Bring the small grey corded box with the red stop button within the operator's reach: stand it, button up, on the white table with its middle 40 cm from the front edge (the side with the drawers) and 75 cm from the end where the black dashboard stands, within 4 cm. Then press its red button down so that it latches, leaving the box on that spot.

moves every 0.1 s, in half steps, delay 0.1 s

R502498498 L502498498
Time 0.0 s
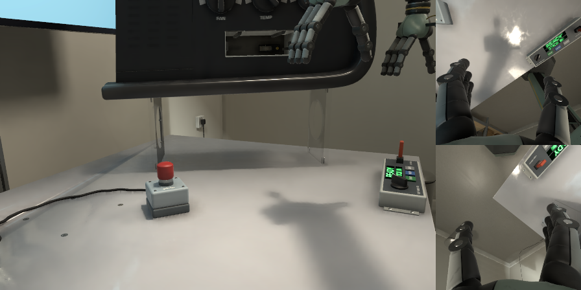C514 R637512503500600500405500468126t500425645i523574647m500574647r477574647e707433480 L554501420500600500595500531126t500576645i523426647m500426647r477426647e565412346

L490500499
L472502500
L454506500
L441510501
L431512501
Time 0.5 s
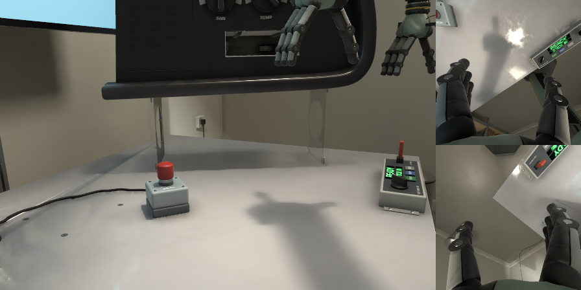C514 R637512503500600500405500468126t500425645i523574647m500574647r477574647e707433480 L546502420501600500595499531126t500576645i523426647m500426647r477426647e564412348

R504498499 L423514500500498502500
L417518502
L415520503
L411524503502498502500
L411526503
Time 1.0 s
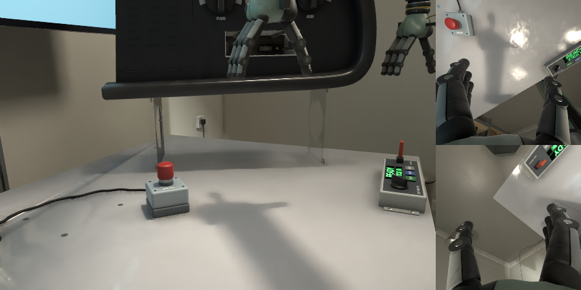C514 R638512504500600500405500468126t500425645i523574647m500574647r477574647e707433480 L523508422501600500595499532126t500576645i523426647m500426647r477426647e560414356

L413530501500498502500
L415532503
L419534504502498502500
L423536502e482526562
L429538501e489520569
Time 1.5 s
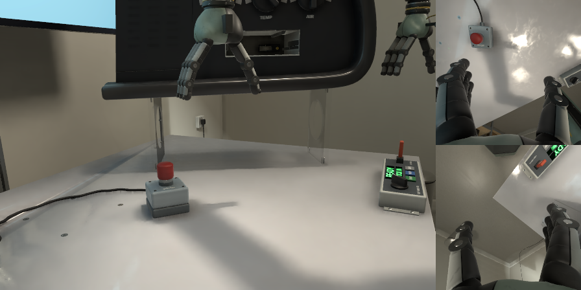C514 R637512504500600500405500468126t500425645i523574647m500574647r477574647e707433480 L499517423501600500594499534126t500576645i523426647m500426647r477426647e553421370

L433538502500498502500e489526569
L441536503e487534559
L447538501e486538551
L456534500502498502500
L464532499e486540530
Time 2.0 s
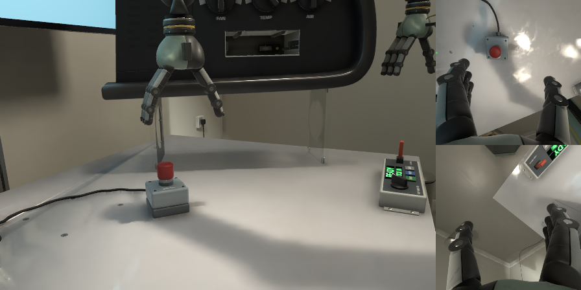C514 R637512504500600500405500468126t500425645i523574647m500574647r477574647e707433481 L481529424500600499594500535126t500576645i523426647m500426647r477426647e550428387

L472528498
L478522499
L486514500
hold
hold
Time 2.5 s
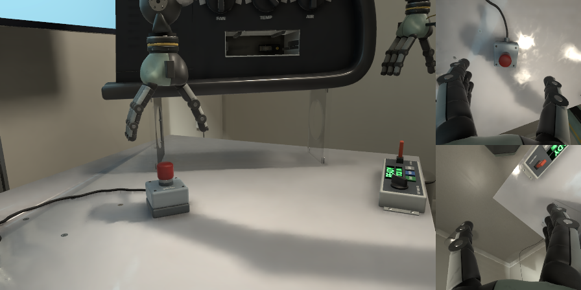C514 R637512504500600500405500468126t500425645i523574647m500574647r477574647e707433481 L473535424500600500593500536126t500576645i523426647m500426647r477426647e547437392

hold
hold
L504496497
R502500498 L506494497
hold
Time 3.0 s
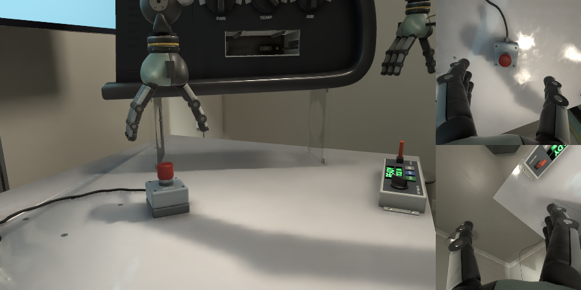C514 R637512504500600500405500468126t500425645i523574647m500574647r477574647e707433481 L474535424500600500593500536126t500576645i523426647m500426647r477426647e547436391

hold
hold
L500506498t500497500i500503500m500503500r500503500
L498514498t500495500i500505500m500505500r500505500
L498522498t500495500i500505500m500505500r500505500
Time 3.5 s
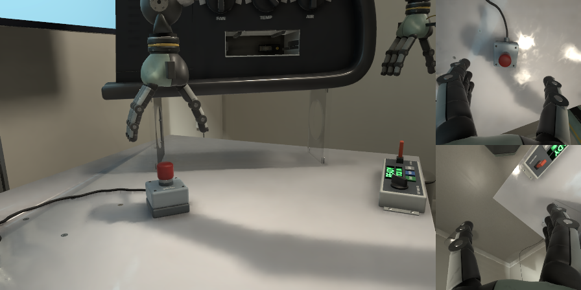C514 R638512504500600500405500468126t500425645i523574647m500574647r477574647e707433481 L474536424500600500593500536126t500574645i523428647m500428647r477428647e547437392

L496528500t500496500i500504500m500504500r500504500e496524516
L496536500t500496500i500505500m500505500r500505500
L496540501
L498546500t500497500
L500550498t500498501
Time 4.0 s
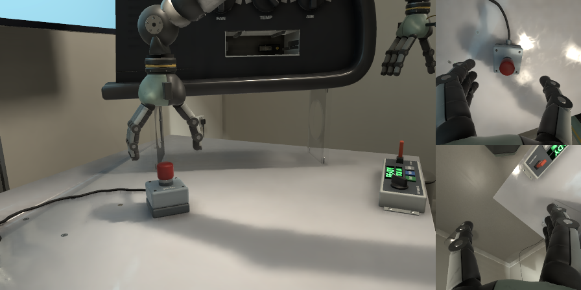C514 R638512504500600500405500468126t500425645i523574647m500574647r477574647e707433480 L472546424500600500593500536114t500568645i523436647m500436647r477436647e545443394

L500552500t500491502i500505501m500505501r500505501
L500554500t500499500i500500499m500500499r500500499
L500552500t500497500i500502500m500502500r500502500
L502544496t500503498i500498499m500498499r500498499
L505524495i500498500m500498500r500498500
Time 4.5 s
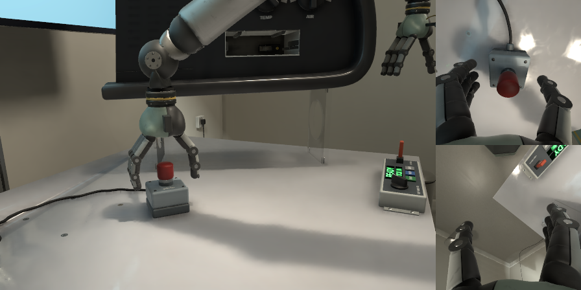C514 R637512504500600500405500468126t500425645i523574647m500574647r477574647e707433480 L471562424500600500593500536108t500563646i523438647m500438647r477438647e543454396

L506506497
hold
hold
hold
hold
hold
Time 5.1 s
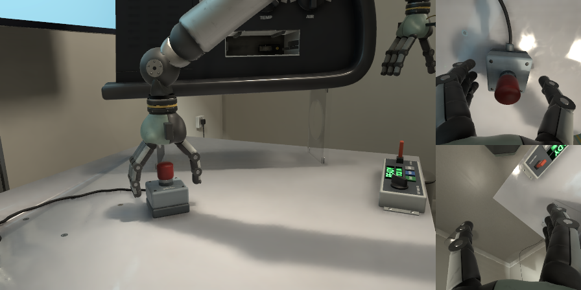C514 R638512504500600500405500468126t500425645i523574647m500574647r477574647e707433480 L471564424500600500593500536112t500566645i523436647m500436647r477436647e543456396

R504508499e494510499 L504504499e499516506
R504518499e494522499 L504516499e499528506
R502524498e494528499 L502522498e500534504
R502514498 L502512498
hold
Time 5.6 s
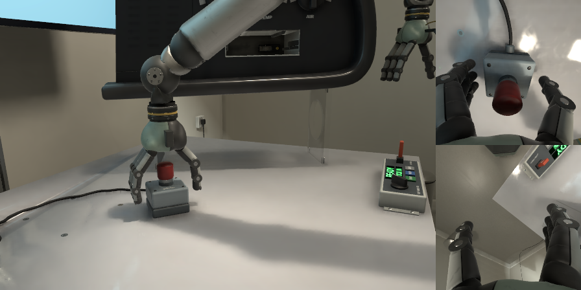C514 R637516504500600500405500468126t500425645i523574647m500574647r477574647e707438481 L471568424500600500593500536112t500566645i523436647m500436647r477436647e542460396

hold
hold
hold
Lt500499500
Lt500495500i500504500m500504500r500504500
Lt500494500i500505500m500505500r500505500
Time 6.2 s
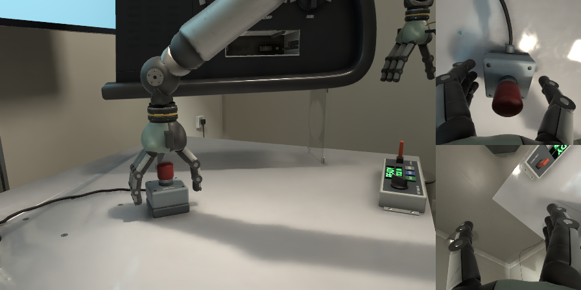C514 R638516504500600500405500468126t500425645i523574647m500574647r477574647e708437481 L471568424500600500593500536112t500565645i523436647m500436647r477436647e542460396

Li500505500m500505500r500505500
Li500505500m500505500r500505500
Li500505500m500505500r500505500
Lt500498500i500505500m500505500r500505500
Lt500497500i500505500m500505500r500505500
Lt500497500i500505500m500505500r500505500
Lt500496500i500505500m500505500r500505500
Lt500496500i500505500m500505500r500505500
Lt500496500i500505500m500505500r500505500
Lt500496500i500505500m500505500r500505500
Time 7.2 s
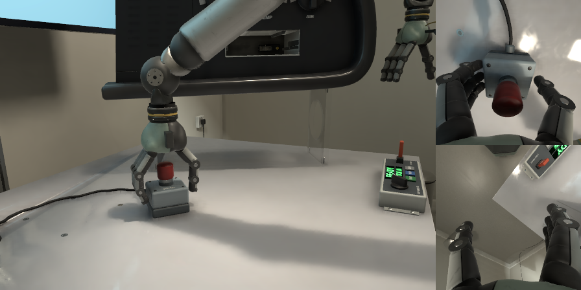C514 R638516504500600500405500468126t500425645i523574647m500574647r477574647e708437481 L471568424500600500593500536087t500555645i523451646m500451646r477451646e542460396

Lt500495500i500505500m500505500r500505500
Lt500495500i500505500m500505500r500505500
Lt500495500i500505500m500505500r500505500
Lt500495500i500505500m500505500r500505500
Lt500499500i500501500m500505500r500505500
Lt500494500i500503500m500502500r500502500
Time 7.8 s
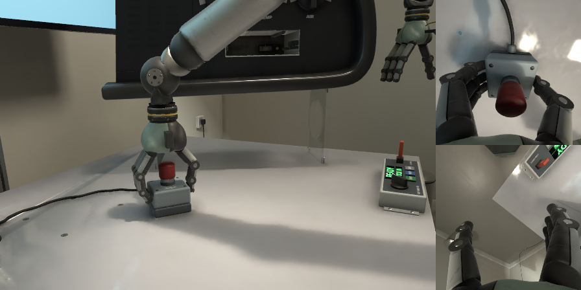C514 R638516503500600500405500468126t500425645i523574647m500574647r477574647e708437481 L471568424500600500593500536075t500550645i523457647m500458647r477458647e542460396

Lt500484500i500507500m500507500r500506500
Lt500474498i500512499m500511499r500511499
Lt500473497i500513499m500513499r500512499
Lt500473496i500515498m500515498r500515498
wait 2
L502492498
L502486498
L504478497
L507472493
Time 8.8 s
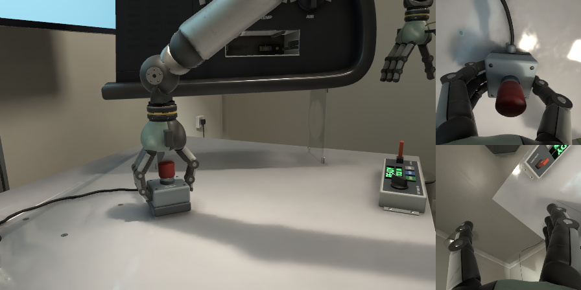C514 R637516504500600500405500468126t500425645i523574647m500574647r477574647e708437481 L471567424500600500593500536071t500547645i523458646m500458647r477459646e542459396

L508470485
L511472477
L512476467
L513482461
L516486456
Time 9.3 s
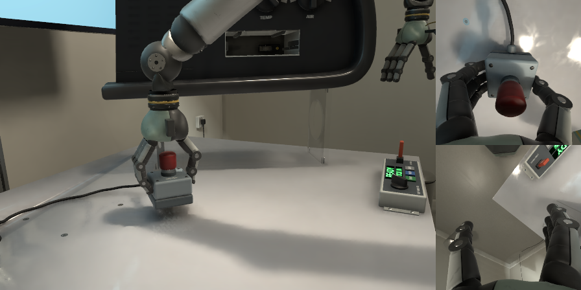C514 R638516504500600500405500468126t500425645i523574647m500574647r477574647e708437481 L473561417500600500593500536071t500547645i523458647m500458647r477459646e543450391

L518490450
L521494444
L522496440
L521498442
L521502446e504490484
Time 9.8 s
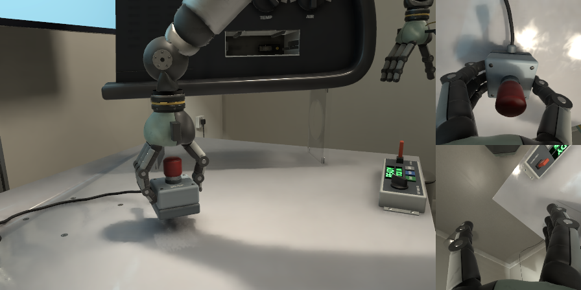C514 R638516503500600500405500468126t500425645i523574647m500574647r477574647e708437481 L478560404500600500593500536071t500547645i523458646m500458647r477459646e544444382

L518504450
L518506454
L517510462
L514514468
L509512475
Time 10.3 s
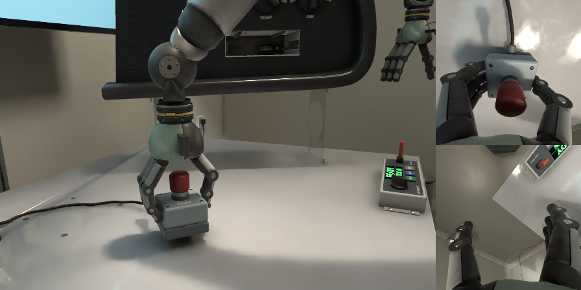C514 R638516503500600500405500468126t500425645i523574647m500574647r477574647e707438480 L482564392500600500593500536071t500547645i523458646m500458647r477459646e545441376

L508512483
L507510491
L505508495
L502504496
L502502498
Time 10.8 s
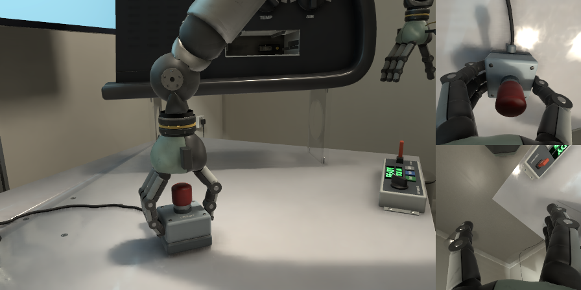C514 R638516504500600500405500468126t500425645i523574647m500574647r477574647e707438481 L483568388500600500593500536071t500547645i523458646m500458647r477459646e544443375

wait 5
L502498500
hold
hold
Lt500480498i500511499m500511499r500511499
Lt500493500i500504500m500504500r500504500
Lt500501500i500499500m500499500r500499500
hold
Li500499500m500499500r500499500
Lt500501500i500499500m500499500r500499500
L502498498t500503500i500497500m500497500r500497500
Lt500507500i500491500m500491500r500491500
